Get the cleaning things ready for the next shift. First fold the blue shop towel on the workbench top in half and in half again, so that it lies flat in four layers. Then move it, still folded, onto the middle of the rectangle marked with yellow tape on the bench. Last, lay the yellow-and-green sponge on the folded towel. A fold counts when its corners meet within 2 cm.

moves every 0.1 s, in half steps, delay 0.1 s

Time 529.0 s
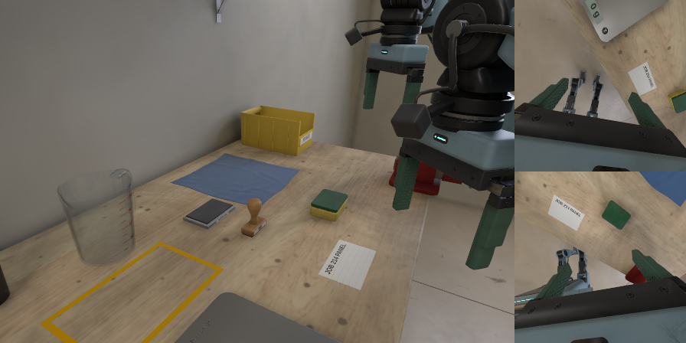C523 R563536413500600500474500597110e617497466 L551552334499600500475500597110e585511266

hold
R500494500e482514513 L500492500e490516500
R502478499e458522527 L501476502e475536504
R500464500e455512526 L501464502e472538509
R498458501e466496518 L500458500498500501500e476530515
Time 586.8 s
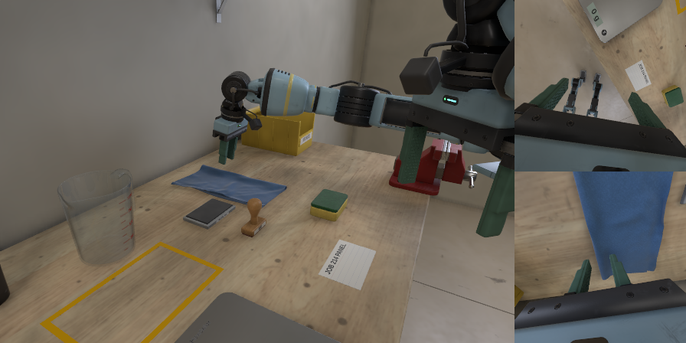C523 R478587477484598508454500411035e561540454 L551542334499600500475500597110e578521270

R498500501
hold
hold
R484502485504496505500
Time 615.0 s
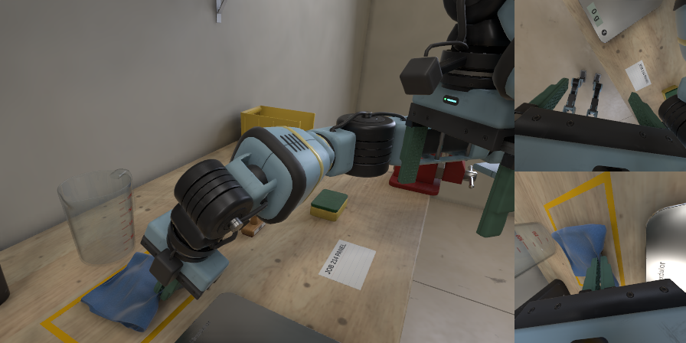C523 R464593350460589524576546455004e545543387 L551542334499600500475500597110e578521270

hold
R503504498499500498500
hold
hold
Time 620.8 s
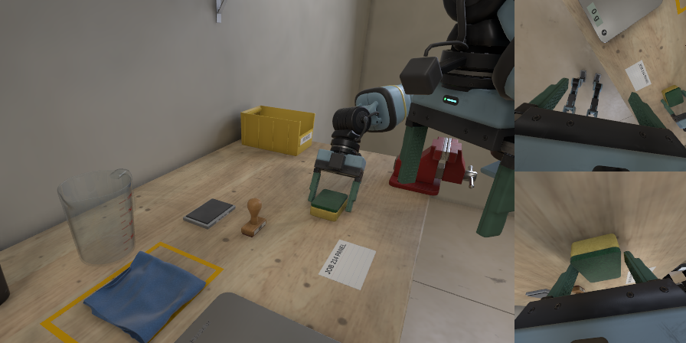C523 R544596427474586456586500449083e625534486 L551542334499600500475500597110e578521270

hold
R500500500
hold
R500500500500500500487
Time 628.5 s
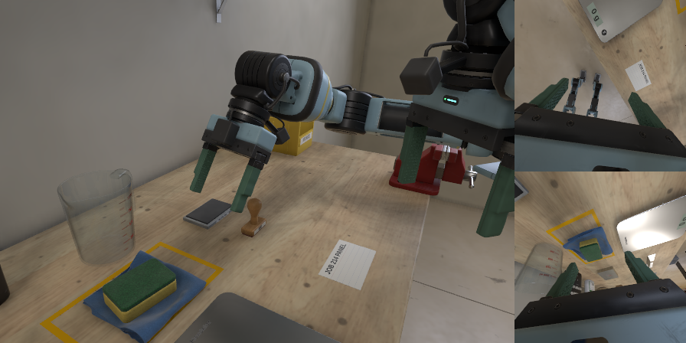C523 R484560370466586461576501435086e553541443 L551542334499600500475500597110e578521270

R544472525e524484535
R525486514
hold
hold
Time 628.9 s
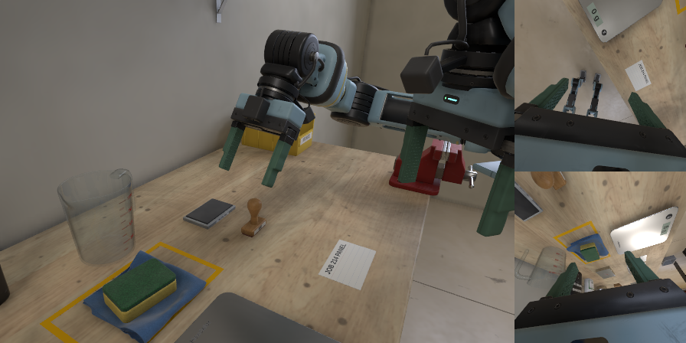C523 R494554376466586461576501435086e558538451 L551542334499600500475500597110e578521270

hold
hold
R500498500
hold
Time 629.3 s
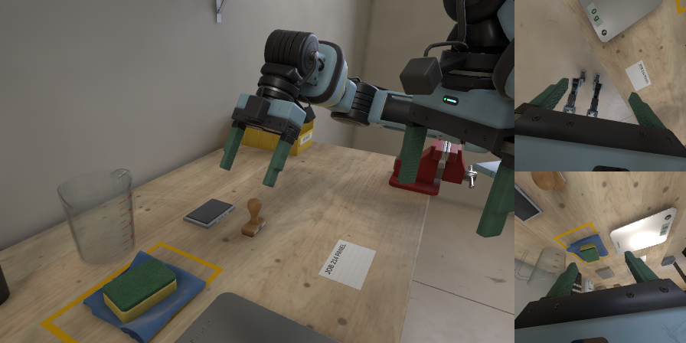C523 R494554376466586461576500435086e558538451 L551542334499600500475500597110e578521270

hold
hold
hold
hold
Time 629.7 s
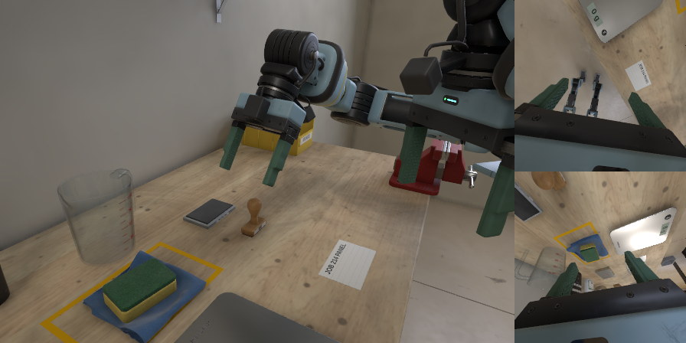C523 R494554376466586461576500435086e558538451 L551542333499600500475500597110e578521270

hold
hold
hold
hold
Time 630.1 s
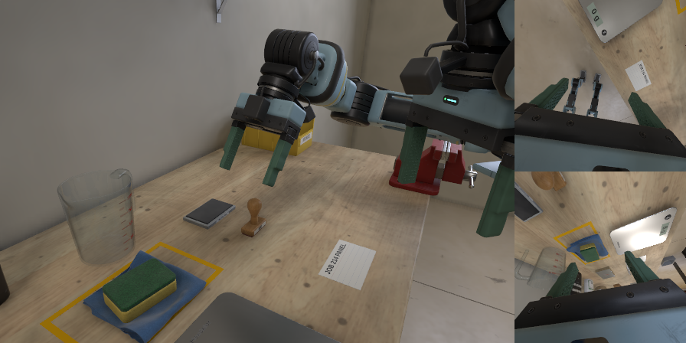C523 R494554376466586461576500435086e558538451 L551542333499600500475500597110e578521270

done
